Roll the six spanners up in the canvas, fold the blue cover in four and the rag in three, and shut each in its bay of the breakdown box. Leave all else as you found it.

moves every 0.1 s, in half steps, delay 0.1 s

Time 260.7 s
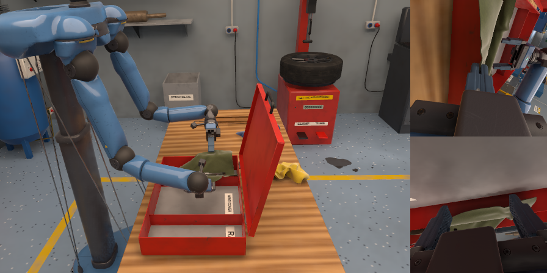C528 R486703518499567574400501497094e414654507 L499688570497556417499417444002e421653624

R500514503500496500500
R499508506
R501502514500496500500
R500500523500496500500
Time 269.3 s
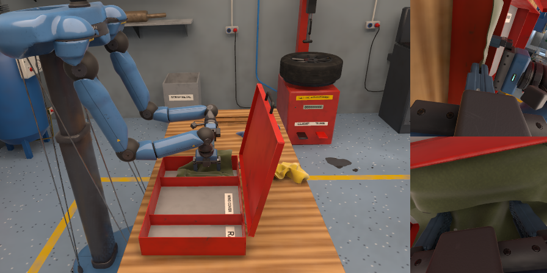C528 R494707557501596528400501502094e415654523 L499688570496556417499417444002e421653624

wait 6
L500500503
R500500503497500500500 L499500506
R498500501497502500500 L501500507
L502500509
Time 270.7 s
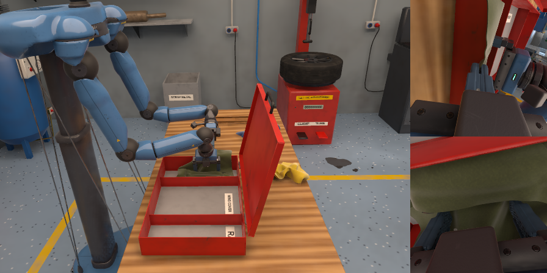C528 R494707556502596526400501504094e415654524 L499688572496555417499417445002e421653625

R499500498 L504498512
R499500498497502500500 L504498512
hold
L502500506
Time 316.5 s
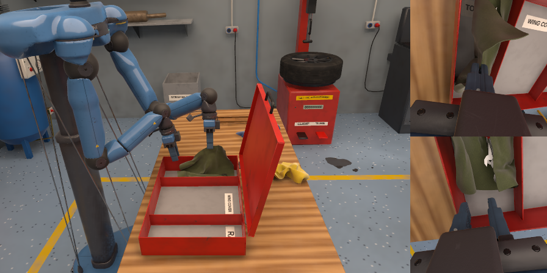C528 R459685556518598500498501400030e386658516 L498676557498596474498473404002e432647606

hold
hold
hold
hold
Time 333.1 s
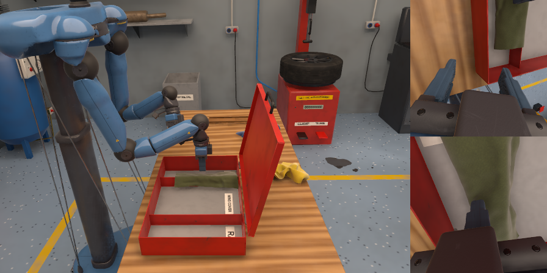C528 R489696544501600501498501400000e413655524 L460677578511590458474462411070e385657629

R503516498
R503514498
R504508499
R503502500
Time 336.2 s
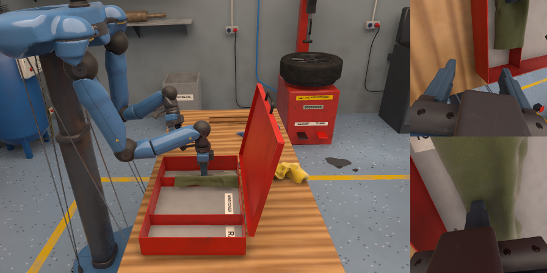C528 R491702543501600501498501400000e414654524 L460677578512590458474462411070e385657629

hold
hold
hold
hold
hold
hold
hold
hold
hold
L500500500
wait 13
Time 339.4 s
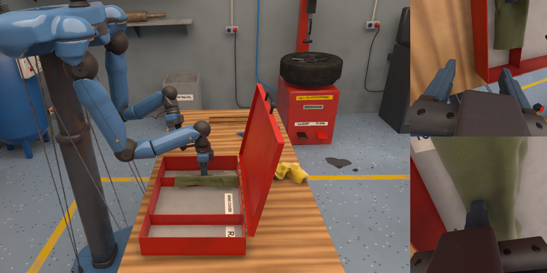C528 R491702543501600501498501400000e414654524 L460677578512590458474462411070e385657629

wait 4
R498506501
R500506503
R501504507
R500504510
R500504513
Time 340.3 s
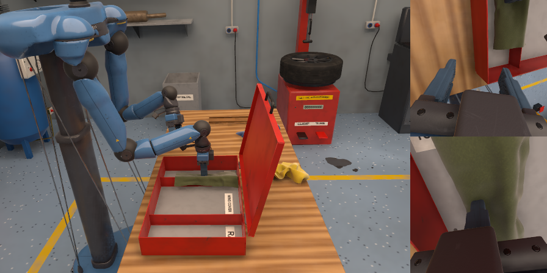C528 R491702544501600501498501400000e414654524 L460677578512590458474462411070e385657629

R501504512
R501502512
R500502513
R501502514
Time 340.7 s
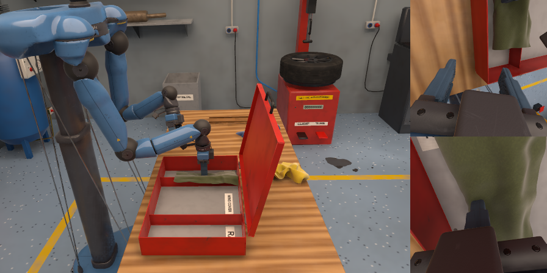C528 R491703547501600501498501400000e414654525 L460677578512590458474462411070e385657629

R501502514
R500502510
R499502508
R498502507
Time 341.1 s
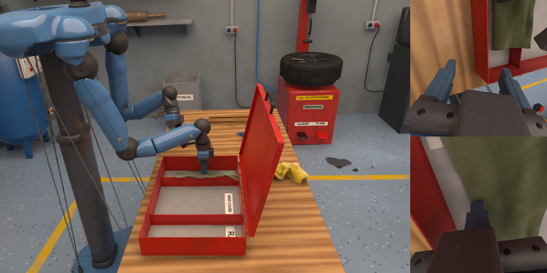C528 R491703550501600501498501400000e415654526 L460677578512590458474462411070e385657629

R499500506
hold
hold
hold
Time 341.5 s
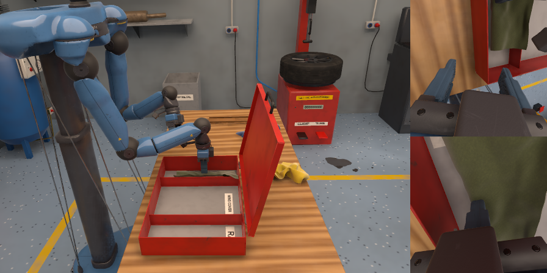C528 R491703551501600501498501400000e415654526 L460677578512590458474462411070e385657629

hold
hold
hold
R499494498
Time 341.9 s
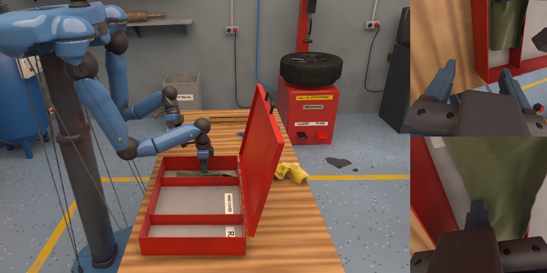C528 R491703551501600501498501400000e415654526 L460677578512590458474462411070e385657629

R499486498
R500480500
R500476500500500500520
R498472497498500501500
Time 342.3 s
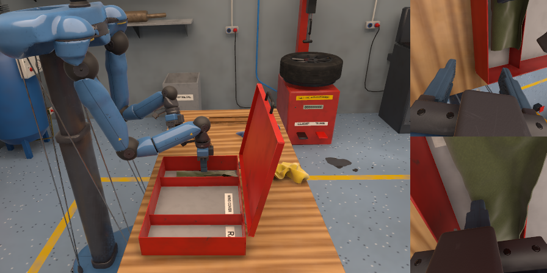C528 R491700550501600501498501400000e415654526 L460677578511590458474462411070e385657629

R499470496497500500540
R499474493494500499540
R500478490493500501540
R501480492496500501540
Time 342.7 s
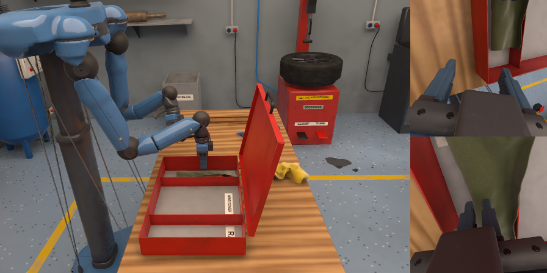C528 R490694549501600499498499400022e416654526 L460677578511590458474462411070e385657629

R499486493496500501540
R499492496
hold
hold
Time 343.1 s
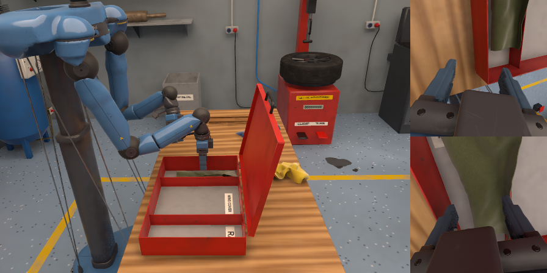C528 R490691548501600495498495400076e417653527 L460677578511590458474462411070e385657629

hold
R500510500500500500496
R499518498
R499524498
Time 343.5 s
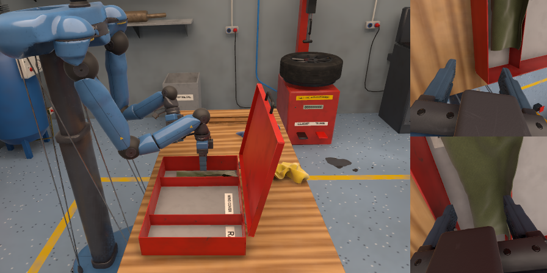C528 R490692548501600495498495400076e417653527 L460677578511590458474462411070e385657629

R502526499500500500506
R502526499
R500524500
R500524500
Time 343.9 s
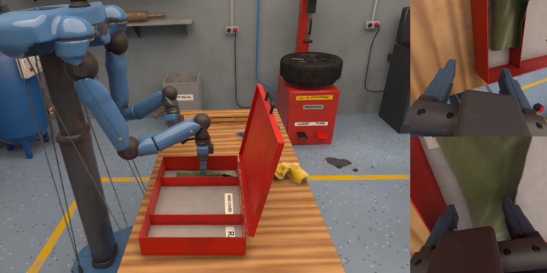C528 R490699547501600495498495400072e416654526 L460677578511590458474462411070e385657629

R499524498
R500522497
R502518499
R500512500
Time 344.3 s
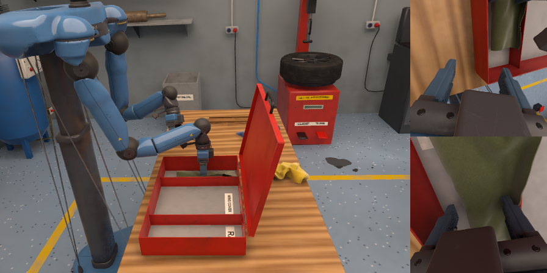C528 R491703547501600495498495400072e415654526 L460677578512590458474462411070e385657629

R500506503
R499504508503500500500
R500502513504500499500
R501502512504500499500
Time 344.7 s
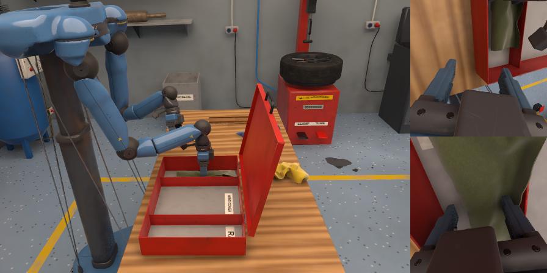C528 R491705548501600496498496400072e415654526 L460677578511590458474462411070e385657629

R500502510504500499500
R501504504
R500506500503500500500
R500506497
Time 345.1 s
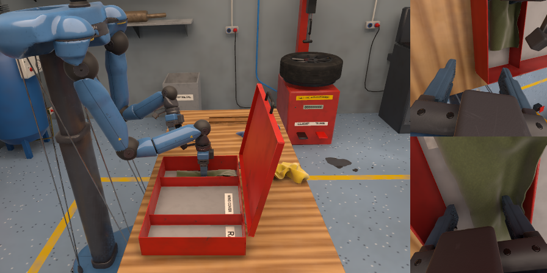C528 R491705550501600499498499400072e415654526 L460677578512590458474462411070e385657629

R499508496503500500500
R499510496
R499514498
R499516498
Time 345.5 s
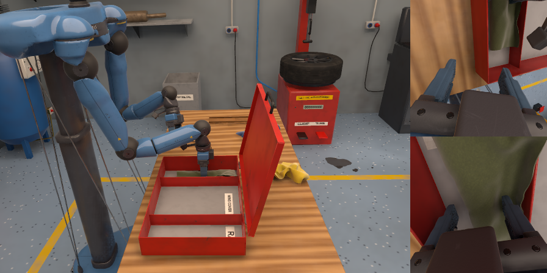C528 R491705549502600499497499400072e415654526 L460677578512590458474462411070e385657629

R499518496
hold
R498518497
R498520497
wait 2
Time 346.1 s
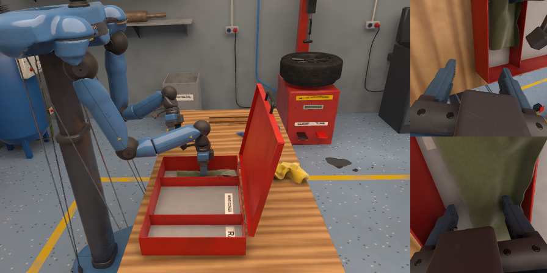C528 R491705549502600498497498400072e415654526 L459677578512590458474462411070e385657629

R498514497
R498508497
R500502497501500502500
R499496496498500501500
R499494496496500501500
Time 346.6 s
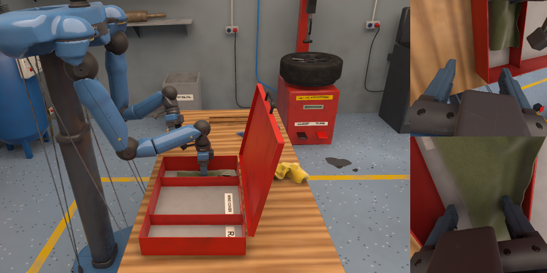C528 R491705549501600498498498400072e415654526 L460677578511590458474462411070e385657629

R499496493491500502500
R498498491490500500500
R498498491493500501500
R499504493
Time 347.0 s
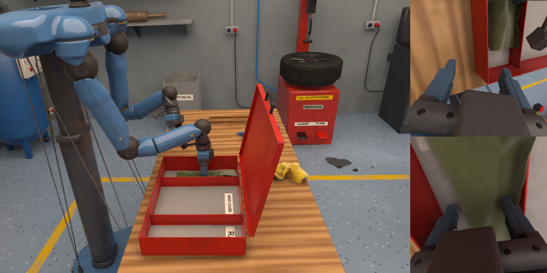C528 R491704547501600491498491400072e415654527 L460677578512590458474462411070e385657629

R500510497
R500512500
R502510499
R502506499502500499500
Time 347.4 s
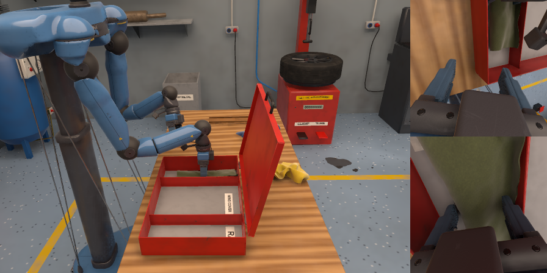C528 R491706547500600491498491400072e415654527 L460677578511590458474462411070e385657629

R501502502504500499500
R500502500504500499500
R499504498503500500500
hold
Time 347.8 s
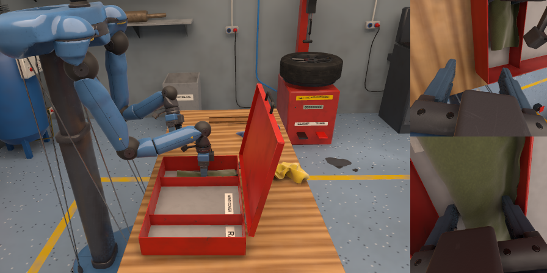C528 R491707547501600493498493400072e415654526 L460677578512590458474462411070e385657629

hold
hold
R500500503502500499494
R500500503504500499500
R498500504504500499494
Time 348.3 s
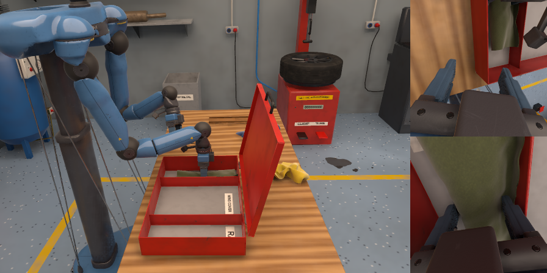C528 R491707547501600494498494400072e415654526 L460677578511590458474462411070e385657629

R498500504504500499500
R499502506504500499494
R501502504506500501500
R501500504
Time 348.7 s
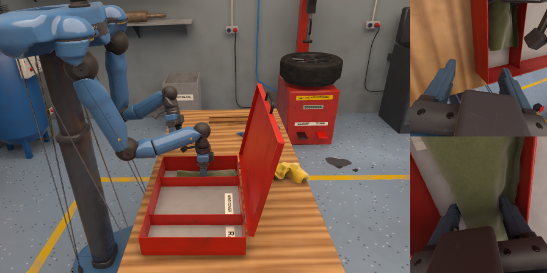C528 R491708548501600497498497400066e414654526 L460677578511590458474462411070e385657629

R501500504503500500500
R500502503504500499494
hold
R500500500500500500494
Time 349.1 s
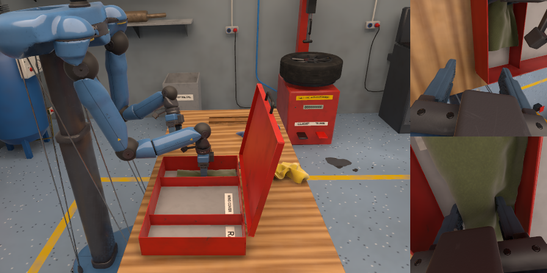C528 R491708548501600500498500400055e414654525 L460677578511590458474462411070e385657629

R500500500500500500500
R500502500500500500494
hold
R498502501500500500494
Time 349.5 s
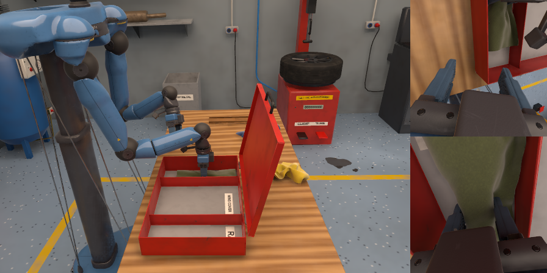C528 R491708548501600500498500400045e414654525 L460677578512590458474462411070e385657629

R500502500
hold
R500502500
R500502500501500502494
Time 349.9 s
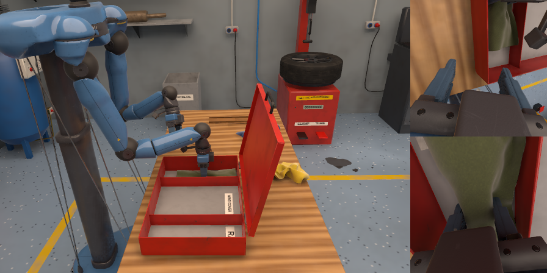C528 R491708548501600500498500400044e414654525 L460677578512590458474462411070e385657629

hold
hold
hold
hold
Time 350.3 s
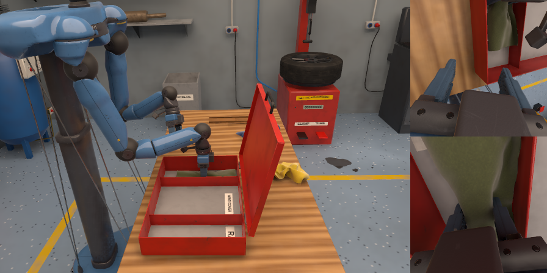C528 R491708547501600500497500400043e414654525 L460677577511590458474462411070e385657629

R501502507502498499500
hold
hold
hold
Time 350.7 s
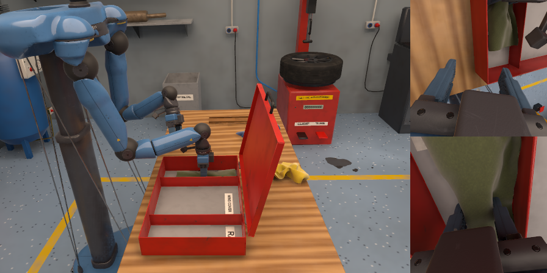C528 R491708547501600500497500400043e414654525 L460677577512590458474462411070e385657629

hold
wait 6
R500498510
R500496510
R502492509
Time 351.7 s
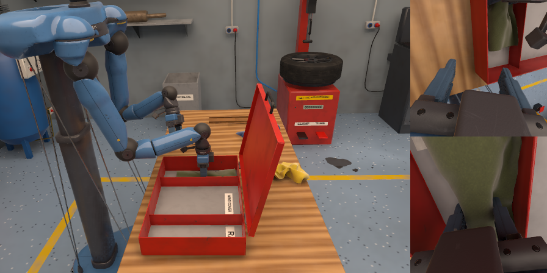C528 R491707548501600500498500400043e414654525 L460677577512590458474462411070e385657629

R501490504
R501488504
R502488506
R501486512501500502494
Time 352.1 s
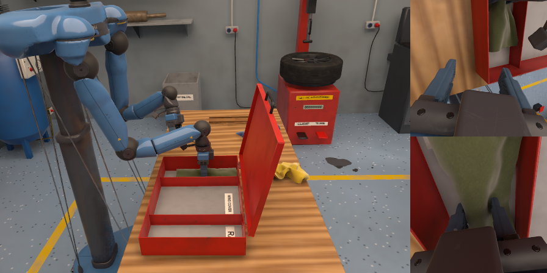C528 R491705550501600500498500400038e414654526 L460677578512590458474462411070e385657629

R501482517
R501480517
R498480514500500500494
R499482508500500500494
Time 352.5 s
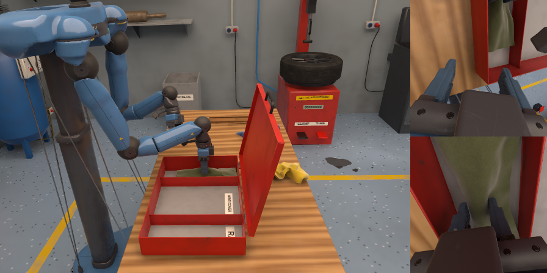C528 R491701553501600501498501400032e416654527 L460677578511590458474462411070e385657629

R501484504
R501486504500500500494
R500488503
R500490503500500500494
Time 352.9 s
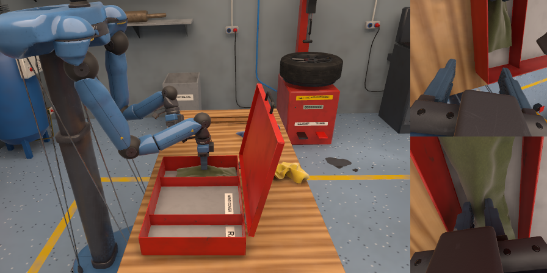C528 R491697554501600501498501400021e417653527 L460677578511590458474462411070e385657629

R500492500
R500496500500500500494
hold
R500500500500500500497
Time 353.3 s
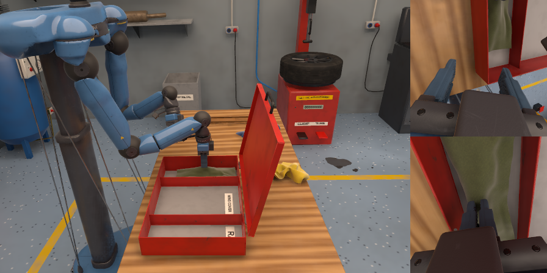C528 R491696554501600501498501400008e417653528 L460677578512590458474462411070e385657629

hold
hold
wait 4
R490494497499500496540 L515500506500498500500
R480490498498500491540 L531498514500494503500
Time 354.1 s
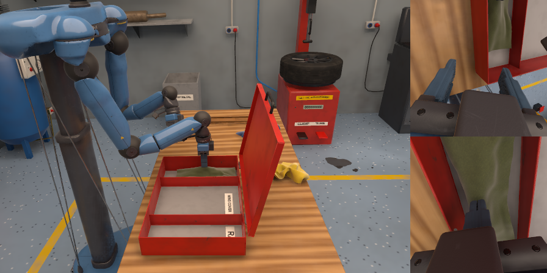C528 R491696554501600501498501400000e417653528 L460677578512590458474462411070e385657629

R474486495500500487540 L542498518500492503500
R470486491501500484540 L546498520501492502500
R464488490499500483540 L546496520502490503500
R461490492498500481540 L545494518501490502500
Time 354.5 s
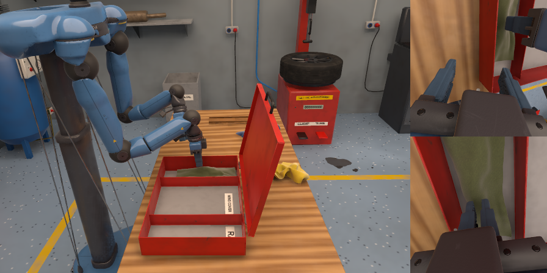C528 R485693552512599500498501400019e408656525 L470677582512590459480462410070e392658626

R455494492498500478534 L537496515501494502500
R451498492499500476500 L526498510501496502500
R448498492500500474500 L515498506
R445498492499500473500 L504498502
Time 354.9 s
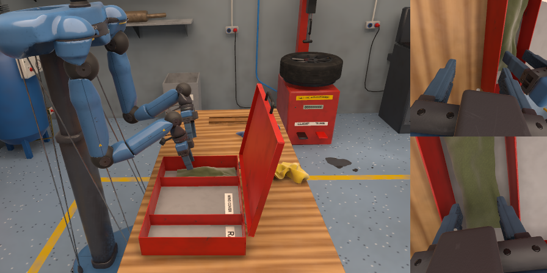C528 R474692551529596499498500400060e391658519 L477676585513591460485462409070e399658625

R451500492498500474500
R459500494500500477500
R468498495501500482500
R475498497499500486500
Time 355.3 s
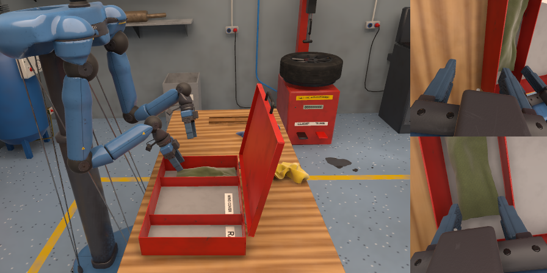C528 R464692549547588499498500400060e373656507 L477676585513591460485462409070e399658624

R487500500499500493500
R496500501
hold
hold
R498506501500500510470
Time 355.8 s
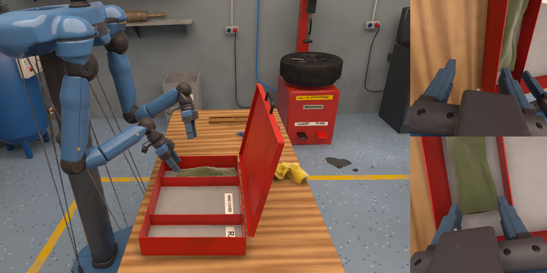C528 R461692549551586499498500400060e369654502 L477676585513591460485462409070e399658624

R496512501500500520500
R496518501501500527500
R496522501501500530500
R495524504502500532500
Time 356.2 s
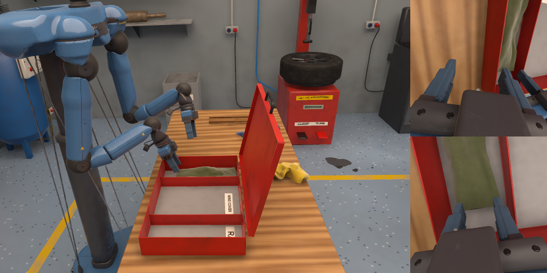C528 R461696549534594499498500400032e374656508 L477676585513591460485462409070e399658624

R495524504502500532500
R497524502501500527500
R496526501501500524500
R497522500500500520500
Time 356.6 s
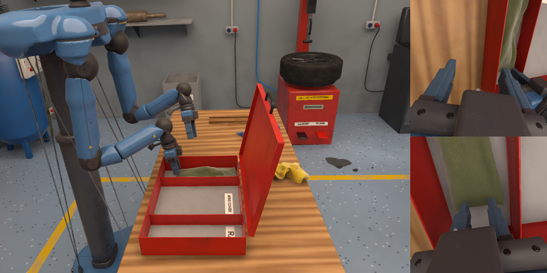C528 R460701549513599500498501400030e382657514 L477676585513591460485462409070e399658624

R497516500499500516500
R498514501501500512500
R501512502501500507500
R500508500
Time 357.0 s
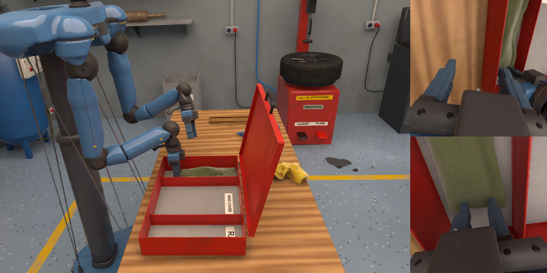C528 R460705550504600501498501400030e386658516 L477676585513591460485462409070e399658624

hold
hold
hold
R500504500
R501508502
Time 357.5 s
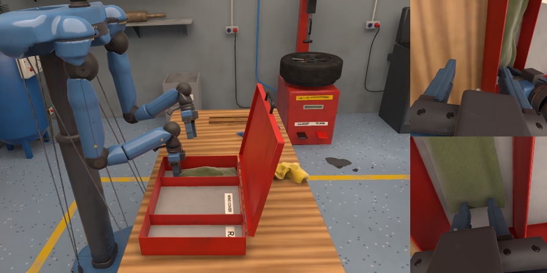C528 R460705550503600500498500400030e386658516 L477676585513591460485462409070e399658624

R502510503
R502510506
R501510504
R501508502
